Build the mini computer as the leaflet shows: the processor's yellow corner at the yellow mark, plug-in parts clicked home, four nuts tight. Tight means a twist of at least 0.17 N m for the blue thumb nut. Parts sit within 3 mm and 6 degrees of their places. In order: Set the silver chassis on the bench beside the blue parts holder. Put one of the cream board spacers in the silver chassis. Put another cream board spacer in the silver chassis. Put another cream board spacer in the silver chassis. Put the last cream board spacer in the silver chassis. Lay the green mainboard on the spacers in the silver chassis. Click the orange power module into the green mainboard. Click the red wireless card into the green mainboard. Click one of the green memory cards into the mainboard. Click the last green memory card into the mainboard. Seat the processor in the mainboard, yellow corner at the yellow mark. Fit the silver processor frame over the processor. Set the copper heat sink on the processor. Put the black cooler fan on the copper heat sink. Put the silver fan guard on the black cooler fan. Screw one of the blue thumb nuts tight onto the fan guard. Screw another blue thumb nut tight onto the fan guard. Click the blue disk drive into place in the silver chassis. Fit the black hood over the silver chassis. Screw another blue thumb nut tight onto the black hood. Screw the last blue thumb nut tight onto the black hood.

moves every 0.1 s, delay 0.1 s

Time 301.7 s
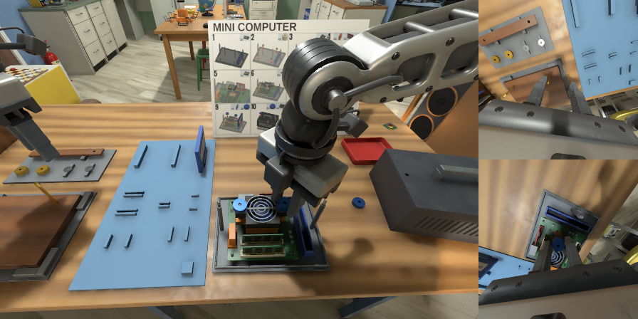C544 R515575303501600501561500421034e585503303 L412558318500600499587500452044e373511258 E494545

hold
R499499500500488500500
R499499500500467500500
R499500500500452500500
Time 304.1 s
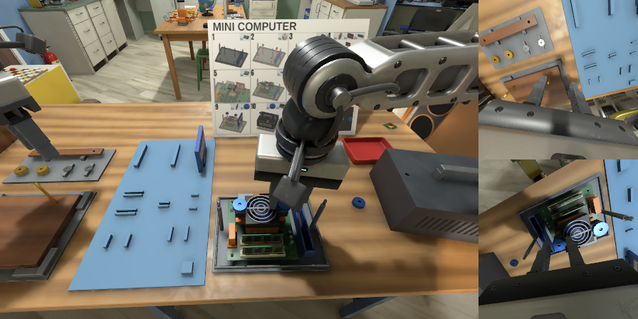C544 R515574302500600499400500505030e587517306 L412558318500600500587500452044e373511258 E494545

R500500500500448499500
R500500500500448500500
R500500500500447500500e500502500
R500500500500447500500
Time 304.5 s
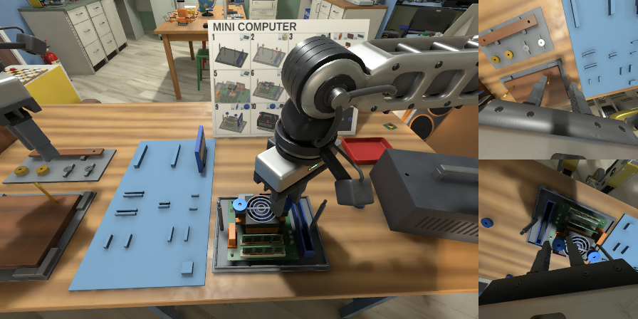C544 R515574302501600500425500434030e587520306 L412558318500600499587500452044e373511258 E494545

R500500500500447500500
R500500501500459500500
R500500500500480500500
R500500500
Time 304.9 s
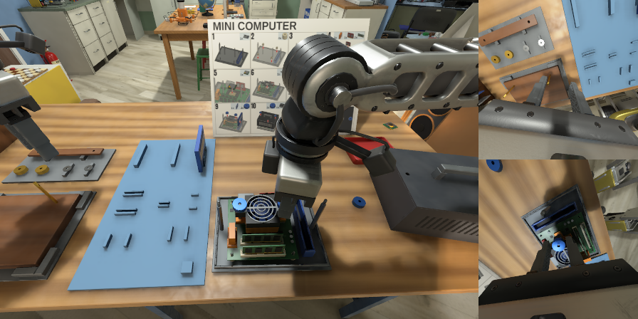C544 R515574303501600500481500402030e587521307 L412557318500600499587500452044e373511258 E494545

hold
R500500500500500500470
hold
hold
hold
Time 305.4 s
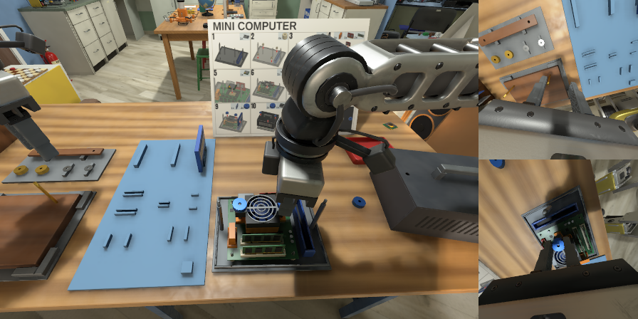C544 R515574302501600500482500402021e587521307 L412557318500600499587500452044e373511258 E494545

R500500500500512500500
R500500500500535500500e500493499
R500500500500551500500
R500500500500556500500
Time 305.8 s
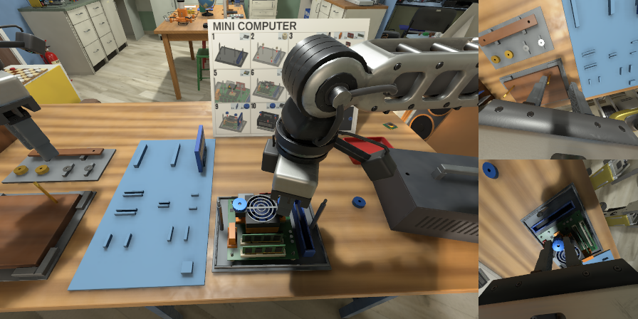C544 R515574302501600500460500408021e587520307 L412557318500600499587500452044e373511258 E494545

R500500501500556500500
R500500501500557500500
R500500501500557500500e501493499
R501500501500557500500
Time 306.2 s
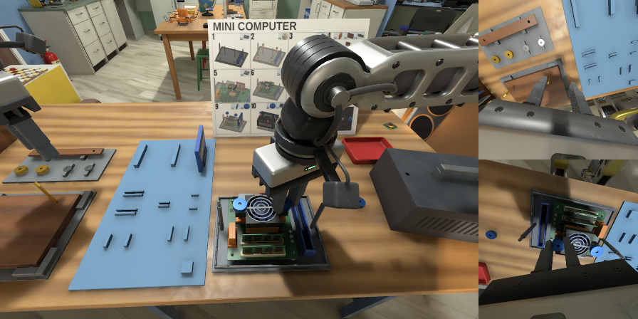C544 R515574302500600499406500467021e587519306 L412557318500600499587500452044e374511258 E494545

R501500501500557500500
R501500501500557500500e501494498
R501500501500557500500
R501500501500557500500
